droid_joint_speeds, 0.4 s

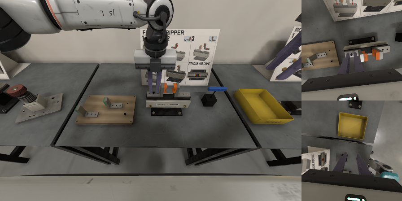R joints 146 63 -129 90 -67 102 -68, 428 -422 1099, 0 0 -100, -100 1 0, 40. L joints 109 8 -100 83 -71 85 -108, 452 -15 984, 0 0 -100, -1 -100 0, 16. Torso joints 339. Base. Head 0 52. Camera 145 0 1300, 62 0 -79, 0 -100 0

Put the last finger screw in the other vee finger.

[0.00, 0.00, 0.00, 0.00, 0.00, 0.00, 0.00, 0.69, 0.09, 0.13, 0.02, 0.14, 0.06, 0.03, 0.34, 0.88, 0.000, 0.000, 0.000, 0.000, 0.00, 0.00]
